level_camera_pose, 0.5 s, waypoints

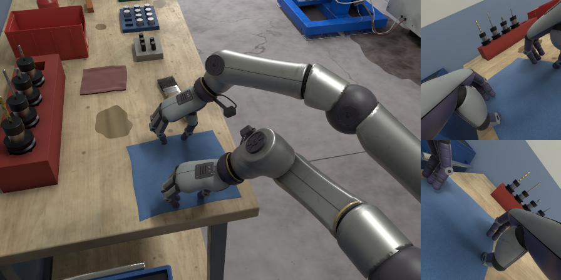R -88 687 724, -17 98 10, -95 -13 -27, 38, tips 16 25 136, 25 79 138, 5 79 138, -14 80 134. L -40 687 537, -16 97 19, 99 15 3, 37, tips 17 -25 137, 25 -78 138, 5 -79 137, -14 -80 134. Camera 1607, 1 69 72, 100 -1 0
R478672431483598510405487473038t500500500i500500500m500500500r500500500 L490672384484597519599515503037t500500500i500500500m500500500r500500500

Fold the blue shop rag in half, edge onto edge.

R479672431485598511405488472038 L491673384486597519599514503038t500501500
